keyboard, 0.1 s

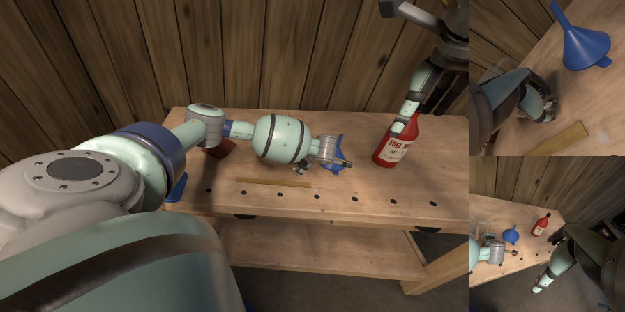R 296 187 300, 0 100 0, 76 0 65, 96, tips 15 -12 123, 21 106 124, 4 106 125, -13 107 122. L 227 534 520, -17 98 9, -14 7 -99, 39, tips 15 -20 124, 24 -73 125, 6 -74 125, -10 -40 66. Camera 554, -1 68 74, 100 1 0

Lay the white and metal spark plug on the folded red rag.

L> f2 x1
